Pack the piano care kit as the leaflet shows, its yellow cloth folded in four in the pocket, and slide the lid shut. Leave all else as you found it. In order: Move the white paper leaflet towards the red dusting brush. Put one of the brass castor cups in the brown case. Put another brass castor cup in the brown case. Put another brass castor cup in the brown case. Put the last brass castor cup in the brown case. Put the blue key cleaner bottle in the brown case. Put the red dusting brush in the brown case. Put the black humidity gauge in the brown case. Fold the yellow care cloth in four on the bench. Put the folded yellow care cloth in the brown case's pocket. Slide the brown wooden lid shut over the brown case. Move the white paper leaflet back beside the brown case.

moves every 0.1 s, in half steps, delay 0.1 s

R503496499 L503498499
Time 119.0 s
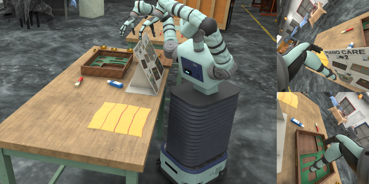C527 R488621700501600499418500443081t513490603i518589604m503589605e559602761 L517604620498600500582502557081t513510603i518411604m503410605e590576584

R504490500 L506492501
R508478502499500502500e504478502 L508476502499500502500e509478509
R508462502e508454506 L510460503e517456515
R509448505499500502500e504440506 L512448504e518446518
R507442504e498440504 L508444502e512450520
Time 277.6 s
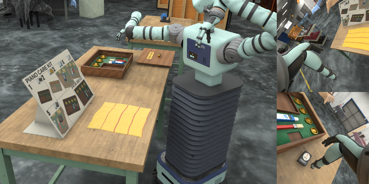C527 R478650759500600499402500479072t513497605i518582606m503582606e494617699 L573584530498600499565502576081t513510603i518411604m503410605e652566518

R503496499
R504496497
R504494497500498500500
hold
R503496499
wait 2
R503504499
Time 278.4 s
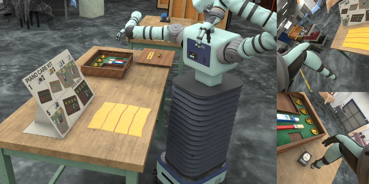C527 R478650759501600499402500478072t513497605i518582606m503582606e494616699 L573584530498600499565502576081t513510603i518411604m503410605e652566518

R503514499
R503522499
R503528499
R503534499
R503536499
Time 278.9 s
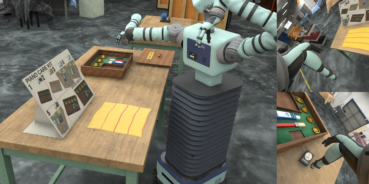C527 R478655758501600499402500478072t513497605i518582606m503582606e494620698 L573584530497600499565502576081t513510603i518411604m503410605e652566518

R503538499
R501540498
R501536498
R501532498e508534497
R502524501
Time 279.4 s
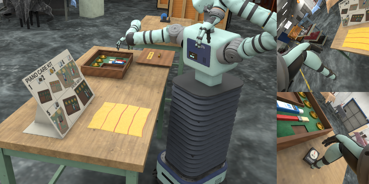C527 R478666758501600499402500478072t513497605i518582606m503582606e495629697 L573584530497600499565502576081t513510603i518411604m503410605e652566518

R503516499
hold
hold
hold
R502498501
R502502501
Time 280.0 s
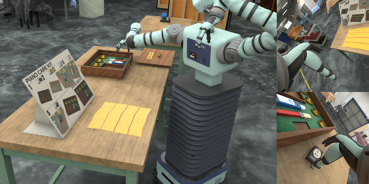C527 R478671758501600499402500478072t513497605i518582606m503582606e496633697 L573584530497600499565502576081t513510603i518411604m503410605e652566518

R503504499
R503506499
R503508499
R503508499
R503508499
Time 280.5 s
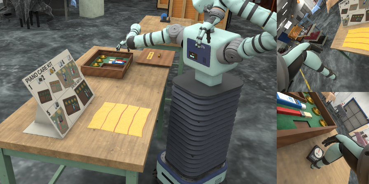C527 R478673758501600499402500478072t513497605i518582606m503582606e497634697 L573584530498600499565502576081t513510603i518411604m503410605e652566518

R502508501
R502508501
R502508501
R502506501
R502506501
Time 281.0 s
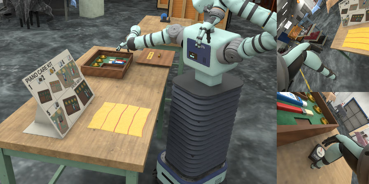C527 R478676758501600499402500478072t513497605i518582606m503582606e498637697 L573584530497600499565502576081t513510603i518411604m503410605e652566518

R503504499499498502500
R503500499
R502498501500500500500
R502496501
hold
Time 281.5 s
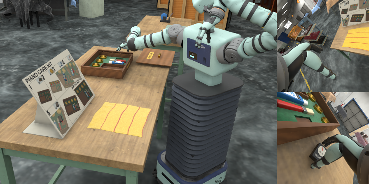C527 R478678758500600498403500478072t513497605i518582606m503582606e498637698 L573584530497600499565502576081t513510603i518411604m503410605e652566518

Rt500503500i500497500m500496500
Rt500504500
Ri500497500m500496500
Rt500503500i500497500m500495500
Rt500503500m500495500
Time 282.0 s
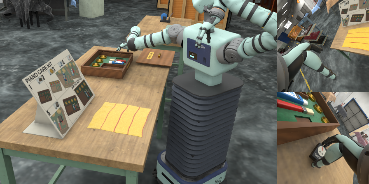C527 R478678758500600498403500478065t513500605i518578606m503578606e498637698 L573584530498600499565502576081t513510603i518411604m503410605e652566518

Rt500503500i500497500m500495500
Rt500503500m500495500
Rt500503500i500497500m500495500
Rt500503500m500495500
Rt500498500i500497500m500500499
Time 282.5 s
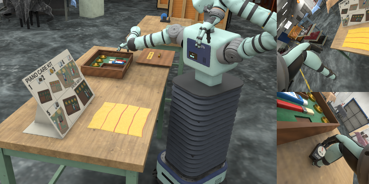C527 R478678758500600498403500478055t513504605i518574606m503570606e498637698 L573584530498600499565502576081t513510603i518411604m503410605e652566518

hold
Ri500497500
hold
Rt500499500i500497500
Ri500497500
Rt500499500i500497500
Rt500499500i500496500
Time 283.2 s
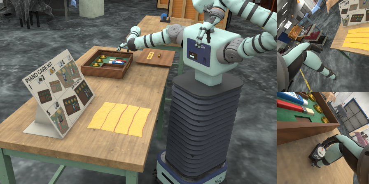C527 R478678758500600498403500478056t513502605i518569606m503571605e498637698 L573584530498600499565502576081t513510603i518411604m503410605e652566518

Ri500500499
Rt500506500i500497499m500498500
Rt501512500i500494499m500496500
Rt501514500i500492499m500496500
Ri499491499
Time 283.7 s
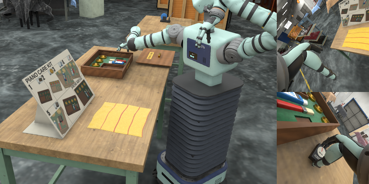C527 R478678758500600498403500478053t513503605i518568605m503569605e498637698 L573584530498600499565502576081t513510603i518411604m503410605e652566518

Rt500513500i499489499m500495500
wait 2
R504488500t501514500
R504476500
R501464498
R501454498
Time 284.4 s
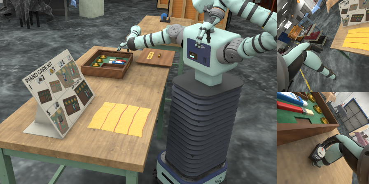C527 R478676759500600499403500478051t513503605i518567605m503568605e498636698 L573584530498600499565502576081t513510603i518411604m503410605e652566518

R501446498
R503440499
R503440499
R504444497
R501456489500504500500
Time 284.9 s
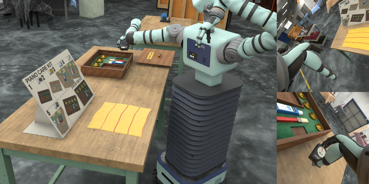C527 R478662758500600499402500478051t513503605i517567605m503568605e495625698 L573584530498600499565502576081t513510603i518411604m503410605e652566518

R497466479500510500500
R495480466500514500500
R493492456500516500500
R490496453499518502500
R490496453497520501500
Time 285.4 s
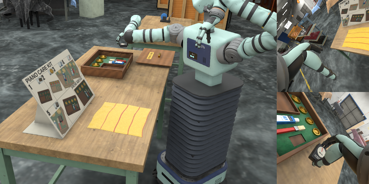C527 R476655751500600499401500488051t513503605i517567605m503568605e492622689 L573584530498600499565502576081t513510603i518411604m503410605e652566518

R490498453498520499500
R490498450500518500500
R489496452500518500500
R489498454498518499500
R491506460500516500500
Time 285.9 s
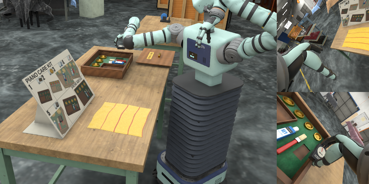C527 R472655738500600499400500506051t513503605i517567605m503568605e492627672 L573584530498600499565502576081t513510603i518411604m503410605e652566518

R494514468500512500500e516536459
R498526481
R499536493497502501500
R501532498
R503522499500502500500
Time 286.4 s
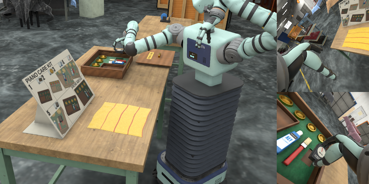C527 R470661730500600498401500516051t513503605i517567605m503568605e496635662 L573584530497600499565502576081t513510603i518411604m503410605e653566518

R504510500
hold
hold
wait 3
Rt500514500i500490499m500496499
R499498502
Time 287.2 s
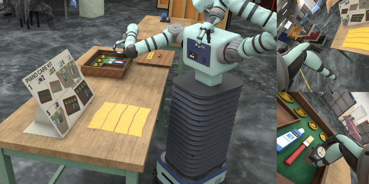C527 R470664730500600498401500517051t513503605i517567605m503568605e497638662 L573584530497600499565502576081t513510603i518411604m503410605e653566518

hold
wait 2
R502498501
R502504501
R502508501
R502508501
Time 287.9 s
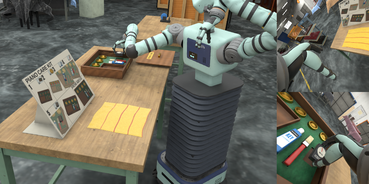C527 R470665730500600498401500517051t512503605i518567605m503567605e497638662 L573584530497600499565502576081t513510603i518411604m503410605e653566518

R502506501
R502506501
R502508501
R502508501
R502506501
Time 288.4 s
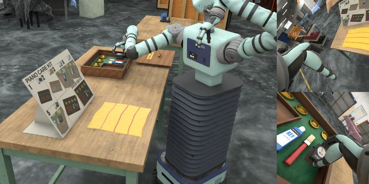C527 R470668730500600498401500517051t512503605i518567605m503567605e498641662 L573584530497600499565502576081t513510603i518411604m503410605e653566518

R504506502
R504506502
R502508501
R502508501
R502506501
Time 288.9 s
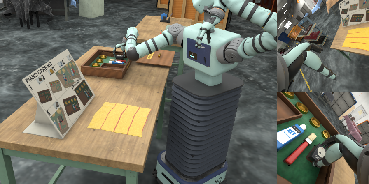C527 R470671731500600498401500517051t512503605i518567605m503567605e499643662 L573584530497600499565502576081t513510603i518411604m503410605e653566518

R502506501
R502506501
R503506499
R503506499
R502508501
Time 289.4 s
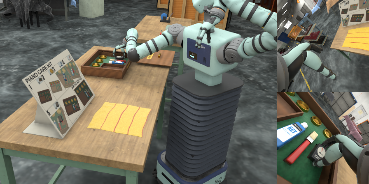C527 R470674731500600498401500517051t512503605i518567605m503567605e500644662 L573584530497600499565502576081t513510603i518411604m503410605e653566518

R502508501
R503504499
R502496501
hold
hold
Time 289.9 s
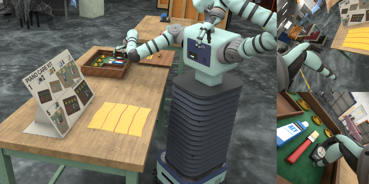C527 R470675731499600498401500517051t512503605i518567605m503568605e500645662 L574584530497600499565502576081t513510603i518411604m503410605e652566518

hold
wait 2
Rt501508500i500494499m500498499
Rt500501500i500499500m500499500
Rt500499500i500501500m500501500
Rt500499500i500502500m500502500
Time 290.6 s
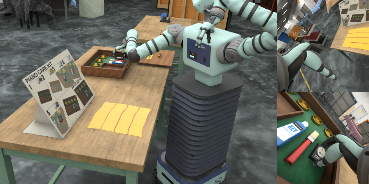C527 R470675731500600498401500517053t512502605i518567605m503568605e500645662 L573584530497600499565502576081t513510603i518411604m503410605e653566518

Rt500498500i500502500m500503500
Rt500498500i500503500m500503500
Rt500494500i500509500m500509500
Rt500496500i500510500m500509500
Rt501499500
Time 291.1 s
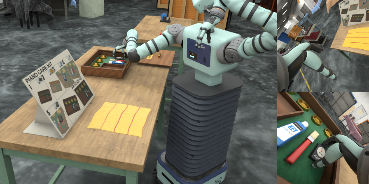C527 R470675731500600498401500517062t512498605i518572606m503573605e500645662 L573584530497600499565502576081t513510603i518411604m503410605e653566518

Rt501503500
hold
hold
hold
R503488499
R503476499
